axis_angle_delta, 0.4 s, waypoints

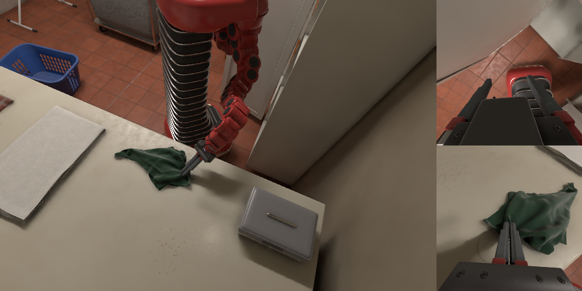R -332 -661 918, -72 -16 -67, -22 97 0, 2. L 407 169 697, 0 0 -100, 0 -100 0, 80. Camera -451 -1032 1750, 29 45 -84, 92 -38 12

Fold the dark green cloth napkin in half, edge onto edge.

right position: 0.7 0.2 5.1; rotation: -0.23 0.70 0.67 5.4; gripper: 0.3
left position: 0.0 0.0 0.0; rotation: -0.98 0.20 0.02 0.1
